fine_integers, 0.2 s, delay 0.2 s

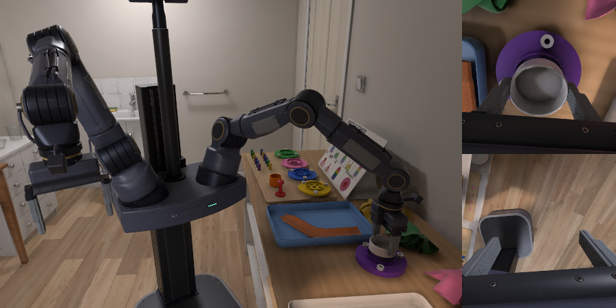R 410 -344 1099, 0 0 -100, 0 -100 0, 110. L 568 445 829, 0 0 -100, 92 -40 0, 75. Base. Camera 1014 -330 1410, -82 46 -34, 50 87 -3
41030,-34433,109855,-31409,0,31,11000,56811,44504,82924,26266,17163,-8,7463,0,0,0

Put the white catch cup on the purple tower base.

41029,-34417,109859,-31407,-1,15,11000,56801,44665,81139,26264,17160,-8,6503,19,-6,-5
